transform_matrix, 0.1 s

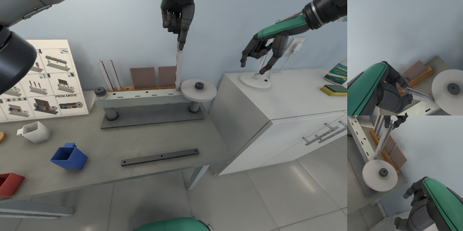R 553 -325 253, 0 0 -100, 83 55 0, 29, tips 15 16 124, 15 77 126, 6 44 74, -10 40 66, -21 39 60. L 619 -92 300, 0 0 -100, -100 -3 0, 2, tips 15 -34 124, 16 -56 125, 7 -45 63, -10 -43 56, -21 -42 51. Base. Head -8 30. Camera 218 -13 410, 67 -12 -73, -13 -99 4
right matrix: -0.552 0.834 0.004 0.553 0.834 0.552 0.000 -0.325 -0.002 0.003 -1.000 0.253; gripper: 0.029; thumb: 0.015 0.016 0.124; index: 0.015 0.077 0.126; middle: 0.006 0.044 0.074; ring: -0.010 0.040 0.066; little: -0.021 0.039 0.060
left matrix: 0.026 -1.000 -0.003 0.619 -1.000 -0.026 0.003 -0.092 -0.003 0.003 -1.000 0.300; gripper: 0.002; thumb: 0.015 -0.034 0.124; index: 0.016 -0.056 0.125; middle: 0.007 -0.045 0.063; ring: -0.010 -0.043 0.056; little: -0.021 -0.042 0.051
base: 0.000 0.000 0.000
head: -0.139 0.524

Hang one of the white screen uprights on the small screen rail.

right index: 0.015 0.078 0.126; middle: 0.006 0.043 0.074; little: -0.021 0.039 0.059
left matrix: 0.026 -1.000 -0.003 0.618 -1.000 -0.026 0.003 -0.092 -0.003 0.003 -1.000 0.295; gripper: 0.000; thumb: 0.017 -0.051 0.118; index: 0.019 -0.038 0.117; ring: -0.010 -0.043 0.055; little: -0.021 -0.041 0.052
